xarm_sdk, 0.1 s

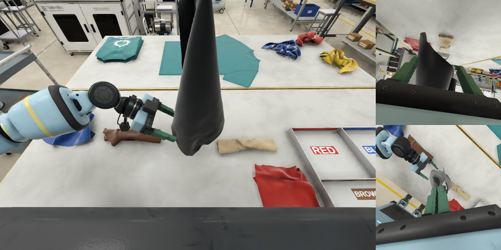R 461 -15 1331, 17 17 -97, 79 -61 3, 2. L 450 45 984, -7 -83 -55, 100 -8 0, 84. Base. Head 0 52. Camera 162 0 1359, 62 0 -79, 0 -100 0
right.set_servo_cartesian([460.7, -15.4, 1330.9, 177.9, -14.0, 53.0])
right.set_gripper_position(19)
left.set_servo_cartesian([450.1, 44.8, 984.2, 179.8, 56.7, 85.1])
left.set_gripper_position(651)
base.move(0.0, 0.0, 0.0)
head.move(0.0, 52.0)

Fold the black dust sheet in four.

right.set_servo_cartesian([460.7, -15.6, 1331.1, 177.9, -14.0, 53.1])
right.set_gripper_position(42)
base.move(0.0, 0.1, 0.0)
head.move(-0.1, 52.0)
